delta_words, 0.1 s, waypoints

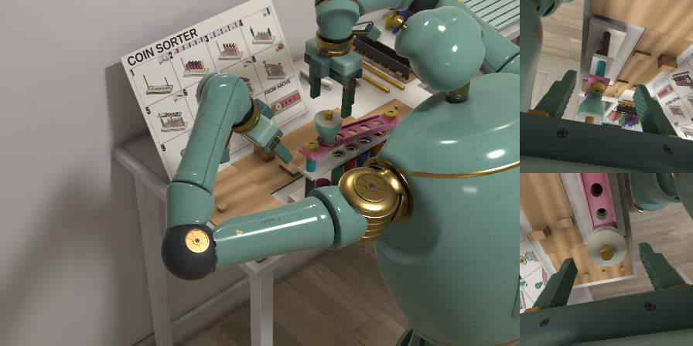R 133 982 1383, 0 100 0, 65 0 -76, 76. L 18 1022 1291, 41 83 37, -66 0 75, 70. Base. Camera 1241, 0 64 76, 100 0 0

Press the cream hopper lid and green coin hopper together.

R right 27 up 26 away 23 tipaway 0 L right 0 cw 1 B500500500
